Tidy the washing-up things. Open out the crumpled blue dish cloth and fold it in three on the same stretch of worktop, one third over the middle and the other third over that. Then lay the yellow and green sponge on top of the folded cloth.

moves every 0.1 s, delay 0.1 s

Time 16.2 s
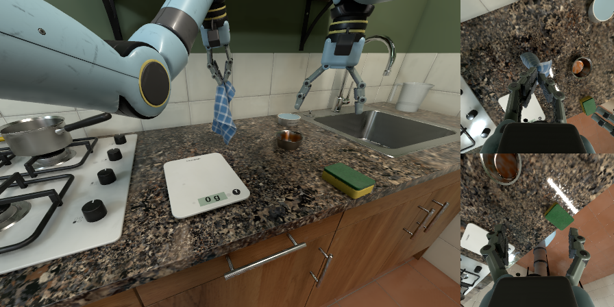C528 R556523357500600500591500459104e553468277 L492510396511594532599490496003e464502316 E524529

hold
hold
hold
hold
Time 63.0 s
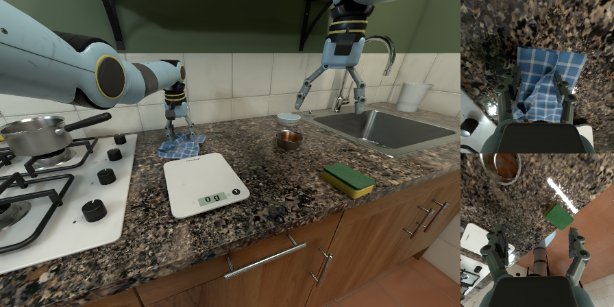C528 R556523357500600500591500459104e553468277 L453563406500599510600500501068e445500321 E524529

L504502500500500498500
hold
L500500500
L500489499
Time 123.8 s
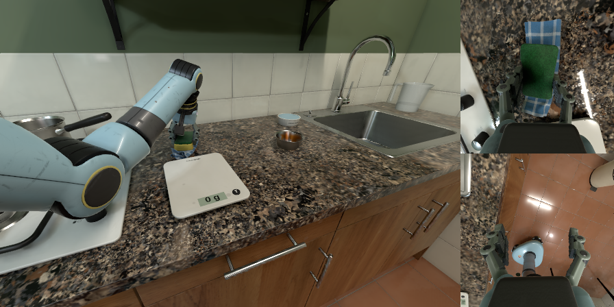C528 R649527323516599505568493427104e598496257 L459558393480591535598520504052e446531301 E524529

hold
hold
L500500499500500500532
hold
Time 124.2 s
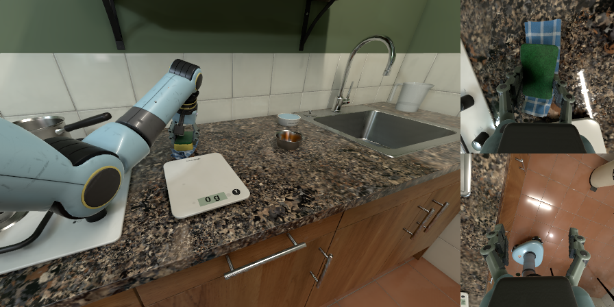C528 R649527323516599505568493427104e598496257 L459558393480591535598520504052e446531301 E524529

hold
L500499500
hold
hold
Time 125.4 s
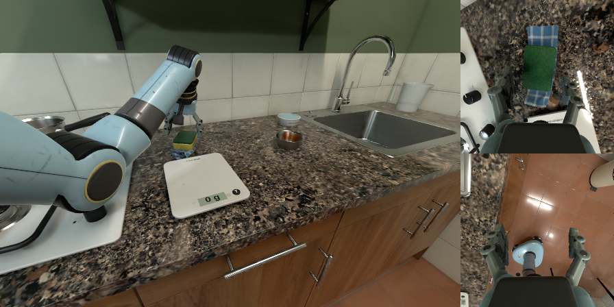C528 R649527323516599505568493427104e598496257 L461548392483592536598517503085e447528303 E524529

L530462500499507490500
L533461499499508488500
L532463499500508488500
L521476499500505492500
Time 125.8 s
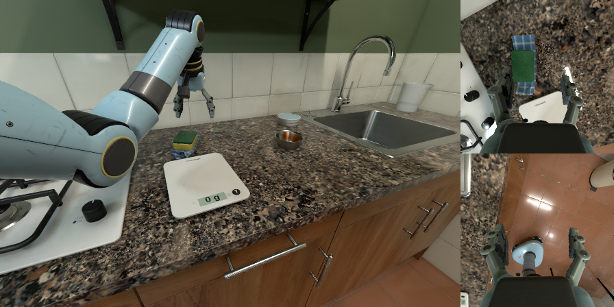C528 R649527323516599505568493427104e598496257 L472533391498593536600505493085e450523307 E524529

L508491500
L501499500
hold
hold
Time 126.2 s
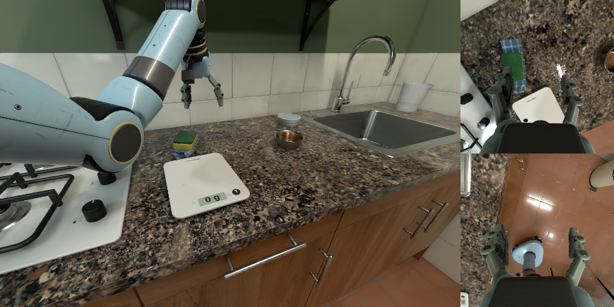C528 R649527323516599505568493427104e598496257 L478527391506593535599498489085e452520309 E524529

hold
hold
hold
hold
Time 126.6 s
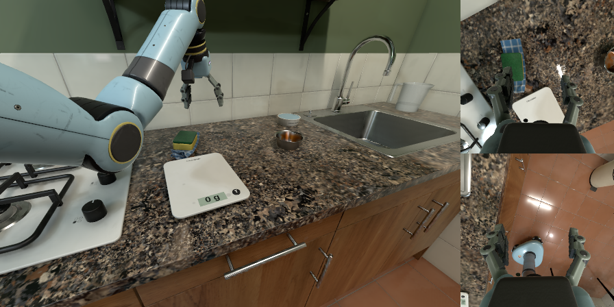C528 R649527323516599505568493427104e598496257 L478527391506593535599498489085e452520309 E524529

hold
hold
hold
hold
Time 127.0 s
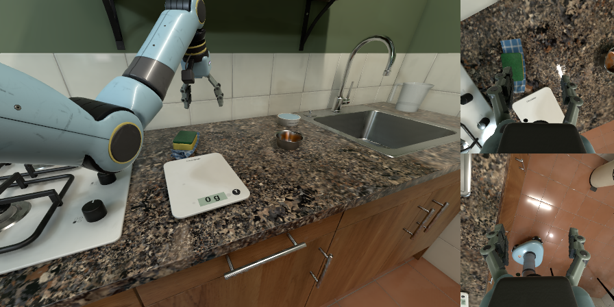C528 R649527323516599505568493427104e598496257 L478527391506593535599498489085e452520309 E524529

hold
hold
hold
hold
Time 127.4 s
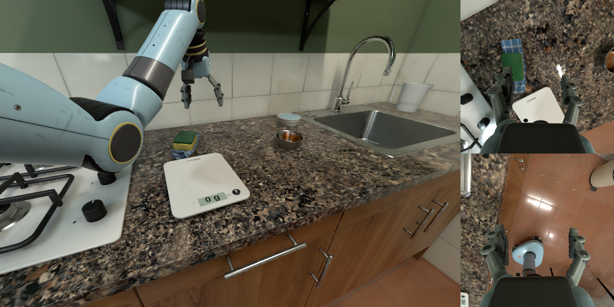C528 R649527323516599505568493427104e598496257 L478527391506593535599498489085e452520309 E524529

done
